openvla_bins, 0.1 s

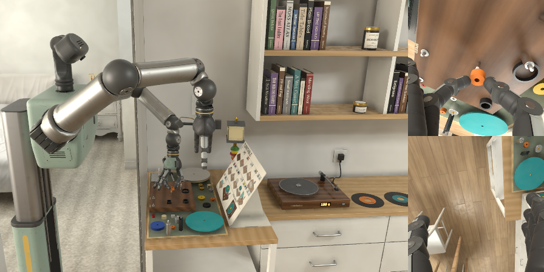R -2 70 1371, -2 95 32, -3 -32 95, 126, tips 0 -75 145, 23 74 147, 0 74 147, -23 74 147. L -158 249 1971, -3 100 7, 86 -1 51, 16, tips 0 19 145, 23 -86 142, 0 -14 146, -23 -82 143. Base. Camera 954, 2 -95 -32

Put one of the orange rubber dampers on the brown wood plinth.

128 128 128 128 128 128 255 128 128 128 128 128 128 128 128 128 128 128 128 128 129 128 128 128 128 3 128 128 128 128 128 128 128 128 128 128 128 128 128 128 128
